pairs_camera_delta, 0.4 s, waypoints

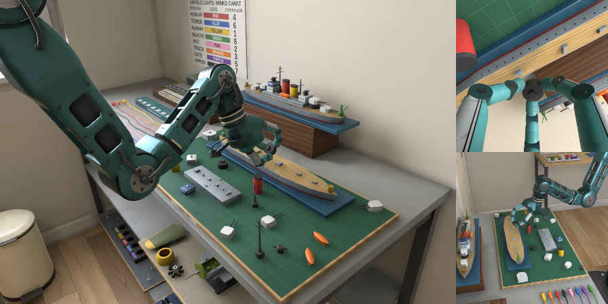R 104 -9 865, 58 34 75, 7 -93 36, 26, tips 0 -20 152, 19 11 152, -19 11 152. Base. Camera 491, -5 -89 -46

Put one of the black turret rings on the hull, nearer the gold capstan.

position x=+39 y=+10 z=-25 rotation rx=-36.4 ry=-25.4 rz=-17.9 grip=-15 thumb thumb_x=+0 thumb_y=+3 thumb_z=-1 index index_x=-5 index_y=-3 index_z=-2 middle middle_x=+5 middle_y=-3 middle_z=-2 | base forward=+0 left=+0 turn_left=+0.0
